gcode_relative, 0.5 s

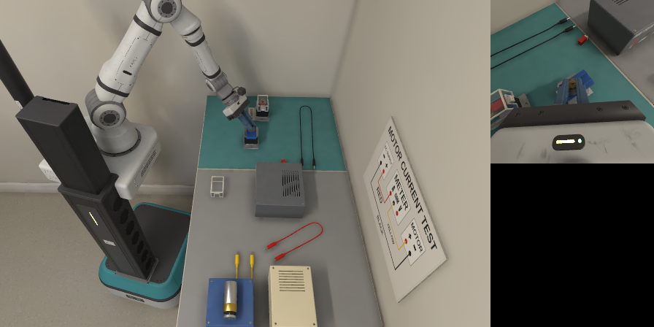R 300 -453 92, -19 -68 -71, -96 27 0, 13. Base. Camera -666 -679 1045, 62 16 -77, 26 -97 1

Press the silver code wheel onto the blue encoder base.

G91 G1 X0.0 Y0.1 Z10.6 A0.0 B0.0 C0.0 S0.5
